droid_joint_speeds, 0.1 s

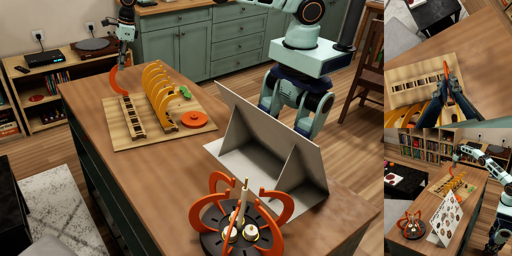R joints 32 73 -1 28 6 66 -21, 690 -397 185, 24 -6 -97, -24 -97 0, 5. Torso joints 458. Base. Camera 1108 787 716, -45 -68 -58, -83 55 0

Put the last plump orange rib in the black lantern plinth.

[-0.22, -0.47, -0.12, 0.81, 0.01, -0.34, 0.64, 1.00, 0.000, 0.000, 0.000, 0.00]
